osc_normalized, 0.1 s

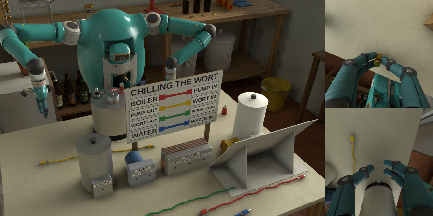R 391 -453 973, 0 0 -100, -100 -9 0, 21, tips 0 -20 146, 12 19 147, -12 18 146. L 268 251 812, 0 0 -100, 44 -90 0, 9, tips 0 13 145, 12 -12 147, -12 -13 147. Base. Camera 1815 -509 1877, -76 35 -55, 40 91 2

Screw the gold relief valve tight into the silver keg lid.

[0.000, 0.000, 0.000, 0.000, 0.000, 0.000, 0.66, 0.000, 0.000, 0.000, 0.000, 0.000, 0.000, 0.000, 0.000, 0.000, 0.012, -0.055, 0.069, 0.000, -0.002, 0.082, 1.00, 0.000, 0.000, 0.000, 0.000, 0.000, 0.000, 0.000, 0.000, 0.000, 0.000, 0.000, 0.000]
